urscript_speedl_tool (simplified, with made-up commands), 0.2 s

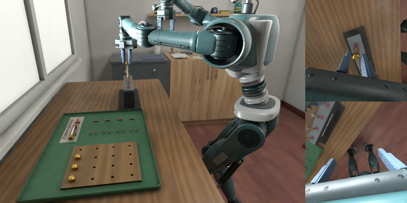R 71 111 1210, 0 100 0, 55 0 84, 110. L -144 257 1232, 0 100 0, 91 0 -41, 27. Base. Camera 442, 0 38 93, 100 0 0

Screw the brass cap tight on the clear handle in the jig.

right: speedl(in_tool([0.000, 0.000, 0.000, 0.00, 0.00, 0.00]), a=5)
right: rq_move(0)
left: speedl(in_tool([-0.003, 0.001, -0.001, 0.00, 0.00, -1.90]), a=5)
left: rq_move(193)
set_base([0.000, 0.000, 0.00])
